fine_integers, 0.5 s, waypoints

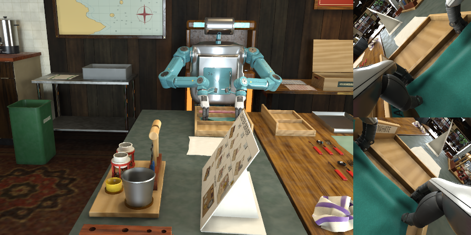R 554 -91 34, -8 -1 -100, 100 5 -8, 25, tips 15 27 125, 21 67 126, 4 67 125. L 552 102 34, -9 1 -100, -100 5 9, 24, tips 15 -27 124, 21 -67 125, 4 -67 125. Base. Camera 2457 -152 601, -96 -6 -28, -6 100 1
55385,-9110,3387,-21205,-22390,953,2461,1506,2708,12485,2100,6666,12551,414,6670,12533,55221,10217,3363,21236,-22339,-965,2449,1485,-2717,12445,2104,-6672,12516,379,-6660,12512,0,0,0

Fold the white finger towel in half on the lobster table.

55348,-9112,11701,-21204,-22395,952,2480,1496,2710,12505,2098,6692,12556,415,6748,12502,55265,10256,11639,21236,-22338,-968,2508,1482,-2673,12452,2106,-6700,12517,382,-6674,12509,0,0,0
